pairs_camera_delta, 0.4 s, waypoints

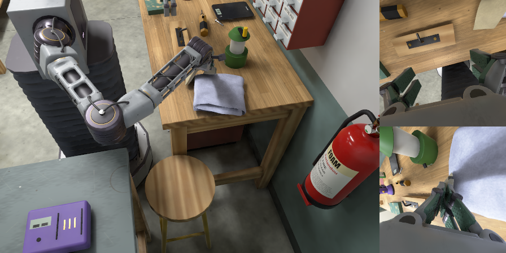R 77 -262 1185, 20 0 98, -30 95 6, 3. L -95 -518 1221, -1 61 79, 21 78 -59, 112. Camera 1798, 1 -61 -79

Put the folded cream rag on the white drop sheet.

R: position x=+68 y=+101 z=-25 rotation rx=+4.2 ry=-1.3 rz=-6.7 grip=-2 | L: position x=+0 y=+0 z=+0
